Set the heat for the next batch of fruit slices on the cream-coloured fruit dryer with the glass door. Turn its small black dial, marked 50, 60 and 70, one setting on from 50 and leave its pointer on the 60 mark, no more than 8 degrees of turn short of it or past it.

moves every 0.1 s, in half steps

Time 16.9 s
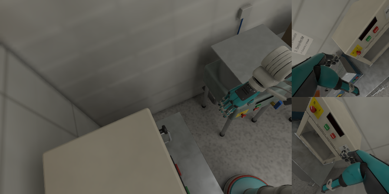C559 R543629307500600500407500464064t510492581i514569582m503570583r492570580l481569568e595629329 L557602234500600500593500536063t510508581i514431582m503430583r492430580l481431568e597575193

R504498499t500501500i500499500m500499500r500499500l500499500 L506500498
R499502498495506503500t500505501i500495501m500495500r500495500l500497502
R491506497488512508500t500506501i500494501 L503498498
R481512496482520512500t500506500i500494500m500495500r500495500 L503498498
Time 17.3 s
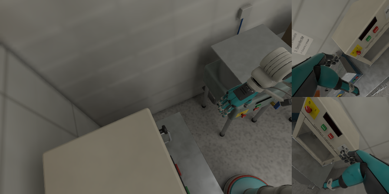C559 R541630306496600495405495469058t510497582i514564583m503565583r492566580l481566569e596630328 L557602234500600500593500536063t510508581i514431582m503430583r492430580l481431568e597575193

R476516497480524516500t500502500i500499500m500499500r500496500l500496502
R474518498478526517500t500515501i500493501m500496500
R476518500478526517500t500502500i500499500m500499500
R476520500477526516500t501516499i500491500m500495500
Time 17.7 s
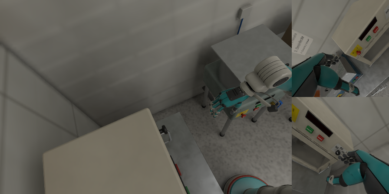C559 R535634306482596480403480490046t510506583i514559583m503563583r492562580l481563571e598637325 L557602234500600500593500536063t510508581i514431582m503430583r492430580l481431568e597575193

R474522501475528517500t502525494i500486499m500492500
R475524502476528518500t500494499i500503499m500499500
R475526502478526517500t499485500m500502500
R475526502478526517500
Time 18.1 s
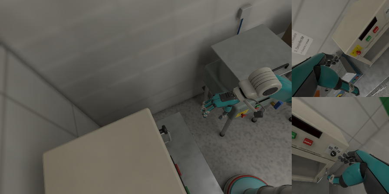C559 R528639307466589469406469513045t510505582i514559583m503560583r492562580l481563571e600644318 L557602234500600500593500536063t510508581i514431582m503430583r492430580l481431568e597575193

R473526503478526517500i500504500m500502500
R475528505478526517500
R475530505476526518500
R475530505476526518500
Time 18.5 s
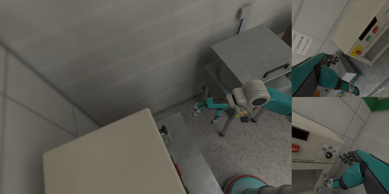C559 R520646308447576463417461540052t510500582i514562583m503562583r492562580l481563571e601652307 L557602234500600500593500536063t510508581i514431582m503430583r492430580l481431568e597575193

R475528505478526517500
R473528503478526517500
R473528503476526518500
R472528502476526518500
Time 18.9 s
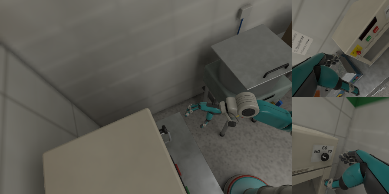C559 R514651309432563462430460558052t510500582i514562583m503562583r492562580l481563571e600655299 L557602234500600500593500536063t510508581i514431582m503430583r492430580l481431568e597575193

R472526502476526518500e481506457
R472524502476526518500e477502462
R471522500478526517500e472498459
R470520498478526517500
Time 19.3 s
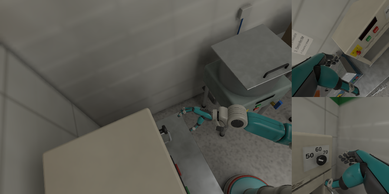C559 R506657310417546468450464579052t510500582i514562583m503562583r492562580l481563571e594655288 L557602234500600500593500536063t510508581i514431582m503430583r492430580l481431568e597575193

R469518494476526518500
R473514492478524517500
R477508491483520514500
R487504495488512508500
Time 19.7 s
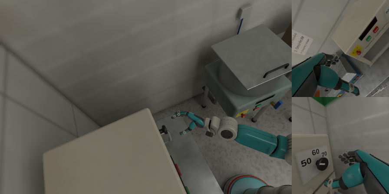C559 R500659308409534475464470588052t510500582i514562583m503562583r492562580l481563571e589653281 L557602234500600500593500537063t510508581i514431582m503430583r492430580l481431568e597575193

R498500497
hold
hold
hold
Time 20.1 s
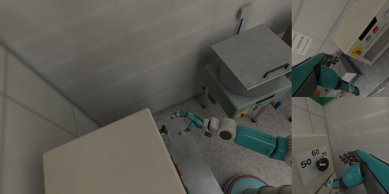C559 R500659308409533475465471589052t510500582i514562583m503562583r492562580l481563571e588653280 L557602234500600500593500536063t510508581i514431582m503430583r492430580l481431568e597575193

hold
hold
R507496496
hold
R506496498
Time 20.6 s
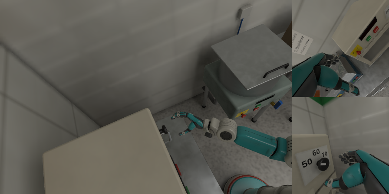C559 R500659308409533475465471589052t510500582i514562583m503562583r492562580l481563571e588653280 L557602234500600500593500537063t510508581i514431582m503430583r492430580l481431568e597575193

hold
hold
R485498496501500502500
R467498493
R460496491
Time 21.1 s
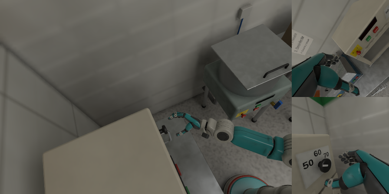C559 R497659308409533475465471589052t510500582i514562583m503562583r492562580l481563571e584651281 L557602234500600500593500536063t510508581i514431582m503430583r492430580l481431568e597575193

R466496489
R479498490
R490496492
R498496494
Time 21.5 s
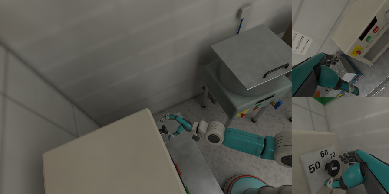C559 R490659306409533475465471589052t510500582i514562583m503562583r492562580l481563571e579647281 L557602234500600500593500537063t510508581i514431582m503430583r492430580l481431568e597575193

hold
hold
hold
Rt500507500i500495500m500494500r500494500l501496501
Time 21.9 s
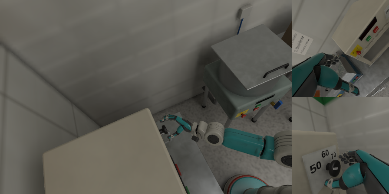C559 R490659306409533475465471589051t510500582i514561583m503561583r492562580l481562571e579647281 L557602234500600500593500536063t510508581i514431582m503430583r492430580l481431568e597575193

Rt500513500i500489500m500488500r500488500l501489501
Rt500513500i500489500m500488500r500488500l500488501
Rt500510500i500489500m500490500r500490500l500495500
Rt501505500i500499500m500500499r500497500l500497500
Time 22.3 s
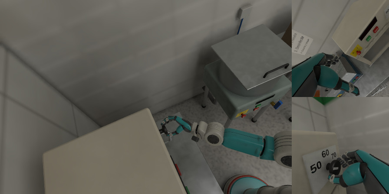C559 R490659306409533475465471589029t509511582i514550583m503548583r492549580l482551572e579647281 L557602234500600500593500536063t510508581i514431582m503430583r492430580l481431568e597575193

Rt501513497i500497499m500500499r500499500
Rt502522494i500492498m500498499
Rt502523493i500490498m500496499
R504496502497502499500t503525492i499487497m500493499r500497500l500497500
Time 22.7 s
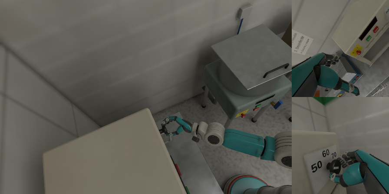C559 R490659305409533475465471589026t509514582i514550583m502549582r492549580l482550572e579647281 L557602234500600500593500536063t510508581i514431582m503430583r492430580l481431568e597575193

R502496503485502496500t503525491i499486496m500492498r500495500l500495500
R502498503472500490500
R502498503462500487500t504526491i500487497
R502498503461500485500
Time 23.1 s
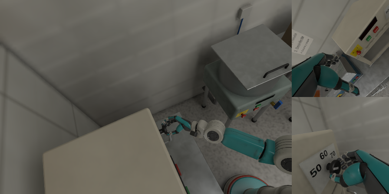C559 R490659306411534469464492593025t508513582i514549582m502548582r492544580l482545572e577645278 L557602234500600500593500536063t510508581i514431582m503430583r492430580l481431568e597575193

R502498503461500485500t505526491
R502498503460500484500t505525491i499488497m501494498
R502498503460500484500t505522493i499489498m501495499
R502498503461500485500t504520494i499490498
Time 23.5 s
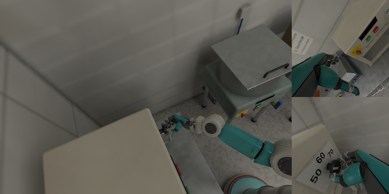C559 R490659306415533459465522591025t509513582i514549583m503548582r492544580l482545572e572640274 L557602234500600500593500536063t510508581i514431582m503430583r492430580l481431568e597575193

R502500503461500485500t504519495i500491498
R502500503461500485500t504517495m500495499
R502500503461500485500t503516496i500492498m500496499
R502500503461500485500
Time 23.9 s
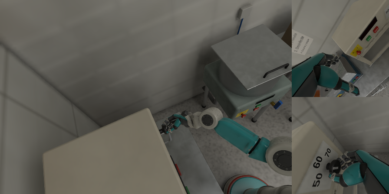C559 R490659306418529450469550581026t510513582i514549583m502548583r492544580l482545572e568635276 L557602234500600500593500536063t510508581i514431582m503430583r492430580l481431568e597575193

R502498503463500484500t503517495
R501498502464500486500t503521494i499491498m500495498
R503498501476500490500t504525491i499488497m500494498
Rt504526491i500487497m501493498
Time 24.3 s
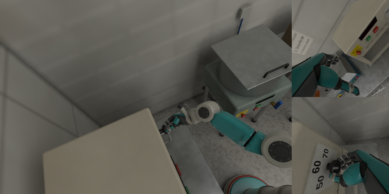C559 R490659306421526444474568569025t509513582i513549582m502548582r492544580l482545572e565632279 L557602234500600500593500536063t510508581i514431582m503430583r492430580l481431568e597575193

R503498501i500486497m501492498r500499500l500499500
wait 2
Rt502517495i499491498m500495498
Rt501504500i500498500m500499500
Rt500499500i500502500m500502500r500502500l500502500
Rt500497500i501504500m500504500r500505500l500505500
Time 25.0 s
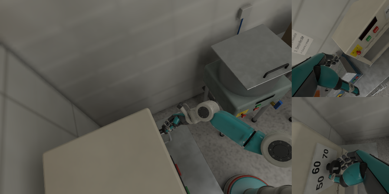C559 R490659306421526444474568569028t509511582i514550583m502548583r492543580l482544572e565631280 L557602234500600500593500536063t510508581i514431582m503430583r492430580l481431568e597575193

R504498499t501493499i500507500m500507500r500510500l500510500
Rt501487499i500511500m500511500r500515500l500514500
Rt501489499i500508500
Rt501495500i500504500r500508500
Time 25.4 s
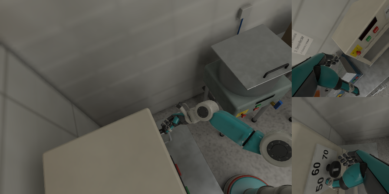C559 R490659306421526444474568569049t510500582i514560583m502559583r492557581l482559572e565631279 L557602234500600500593500537063t510508581i514431582m503430583r492430580l481431568e597575193

Rl500503499
Rt500502501
hold
R506498498
Rt500501500
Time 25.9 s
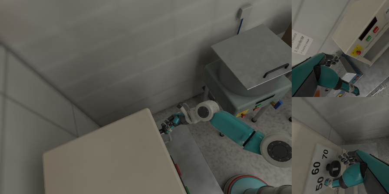C559 R490659306421526444474568569050t510501582i514560583m502560583r492560581l482562571e565632279 L557602234500600500593500536063t510508581i514431582m503430583r492430580l481431568e597575193

R509498499
R516498502
R529496507
R545496513
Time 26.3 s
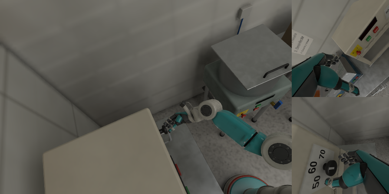C559 R495659308421526444474568569049t510502582i514560583m502560583r492560581l482562571e567634277 L557602234500600500593500536063t510508581i514431582m503430583r492430580l481431568e597575193

R565498521
R574498525
R569498524
R553498518
